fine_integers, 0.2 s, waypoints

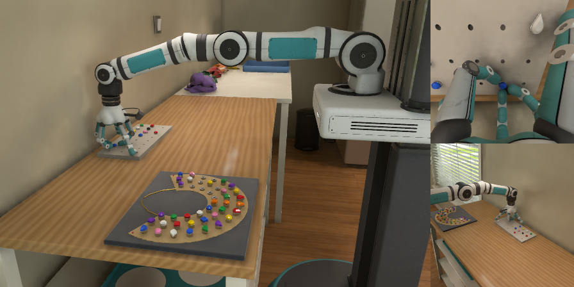R 822 10 15, 3 0 -100, 81 58 3, 21, tips 0 -19 132, 113 -36 129, 11 15 133, -11 15 133, -112 -36 130. Base. Camera 257 1076 444, 18 -92 -34, -98 -19 -1
82246,1001,1511,14242,27722,249,2117,0,-1895,13235,11274,-3634,12913,1088,1503,13261,-1067,1481,13287,-11244,-3635,12963,0,0,0

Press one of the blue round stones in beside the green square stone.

82247,1010,1490,14242,27723,247,1177,0,-1395,13235,11280,-3639,12905,788,1103,13261,-779,1093,13288,-11287,-3640,12951,-13,-1,1
